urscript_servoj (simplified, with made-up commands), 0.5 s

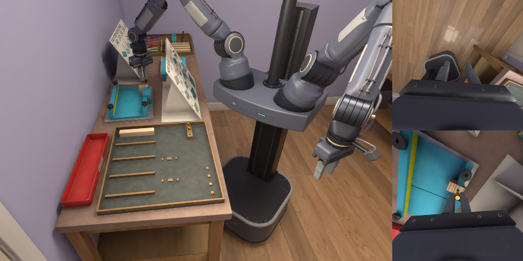R joints 26 31 -47 96 21 44 24, 269 -583 113, 0 0 -100, -98 19 0, 13. L joints 26 20 3 113 -29 42 -118, 378 370 141, 0 0 -100, 91 -42 0, 39. Torso joints 585. Base. Camera 1025 400 713, -61 -50 -62, -64 77 0
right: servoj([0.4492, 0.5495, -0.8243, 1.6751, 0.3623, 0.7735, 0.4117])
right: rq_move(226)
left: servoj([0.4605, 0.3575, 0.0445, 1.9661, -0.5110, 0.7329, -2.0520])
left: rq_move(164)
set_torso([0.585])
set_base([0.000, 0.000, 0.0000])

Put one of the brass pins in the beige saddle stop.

right: servoj([0.4557, 0.5586, -0.8174, 1.6839, 0.3713, 0.7532, 0.4087])
right: rq_move(237)
set_base([0.000, 0.000, 0.0004])
